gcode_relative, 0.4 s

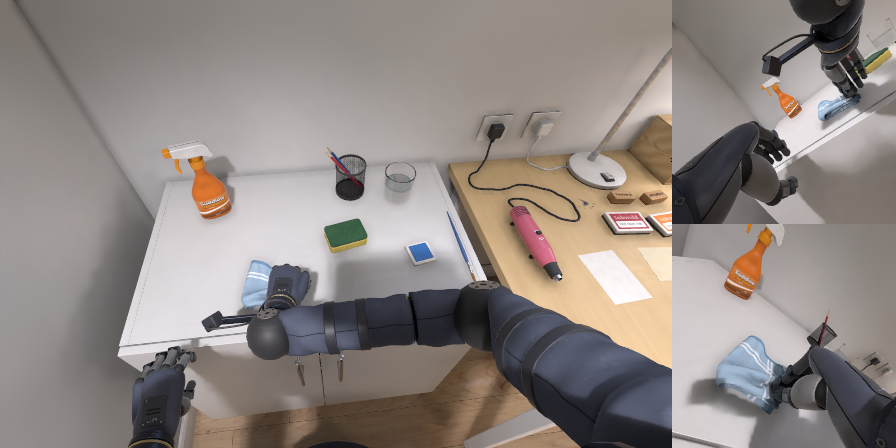R 484 59 788, 27 -4 -96, 95 -13 27, 0, tips 14 40 126, 22 50 126, 3 48 126, -13 47 122, -28 49 110. L 336 236 796, 56 3 -83, -83 -4 -56, 31, tips 15 -24 124, 21 -70 125, 4 -70 125, -13 -70 121, -28 -72 109. Camera 126 -9 1444, 63 -7 -77, -11 -99 0

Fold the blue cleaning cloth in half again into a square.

T1 G91 G1 X1.2 Y-0.4 Z-1.1 A0.5 B0.0 C0.0 S0.0
T1 M100 (thumb) 0.7 -1.8 0.8
T1 M100 (index) -0.1 1.9 0.5
T1 M100 (middle) -0.1 1.0 0.7
T1 M100 (ring) 0.0 1.1 0.0
T1 M100 (little) -0.1 1.0 0.0
